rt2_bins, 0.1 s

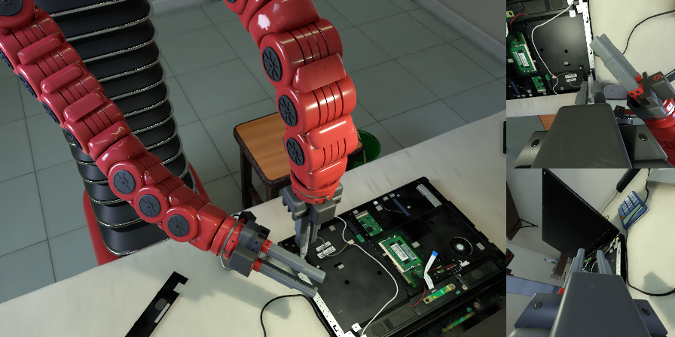R 761 173 111, 77 61 -16, 13 -40 -91, 24. L 690 198 127, 0 0 -100, 0 -100 0, 10. Camera 1018 -49 763, -60 27 -75, 43 91 -1

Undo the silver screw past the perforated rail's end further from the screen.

0 128 128 128 128 128 128 179 128 129 128 128 128 84 255
